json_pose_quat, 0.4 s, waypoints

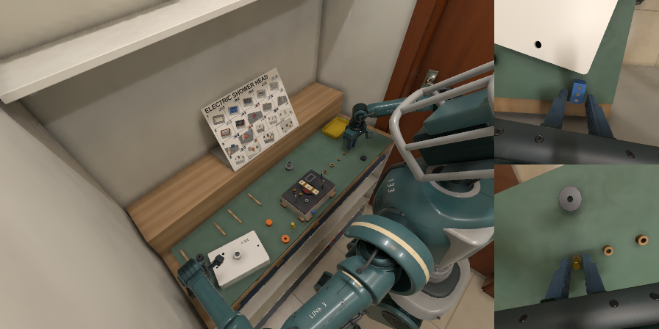R 429 -369 37, -1 0 -100, 10 99 0, 20. L 378 564 54, 0 0 -100, -99 16 0, 28. Base. Camera 48 534 936, 56 -38 -74, -66 -74 -13
{"right": {"position": [0.429, -0.369, 0.037], "rotation": [0.003, -0.051, -0.999, 0.000], "gripper": 0.020}, "left": {"position": [0.378, 0.564, 0.054], "rotation": [0.000, -0.648, 0.762, -0.001], "gripper": 0.028}, "base": [0.000, 0.000, 0.000]}

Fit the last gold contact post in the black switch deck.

{"right": {"rotation": [0.000, -0.051, -0.999, 0.001], "gripper": 0.000}, "left": {"rotation": [0.002, -0.645, 0.764, 0.003]}}
